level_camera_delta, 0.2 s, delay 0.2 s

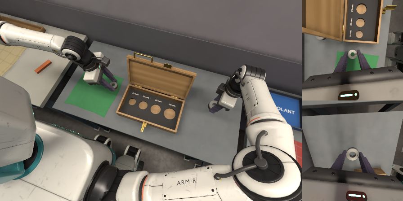R 292 631 220, 1 100 -1, -50 0 -87, 52. L -197 619 326, 24 97 -2, -11 1 -99, 37. Base. Camera 725, -1 93 36, 100 1 0

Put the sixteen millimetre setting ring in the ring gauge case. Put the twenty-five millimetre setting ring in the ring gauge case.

R482492474500496501488 L536500463500504500489 B500500500
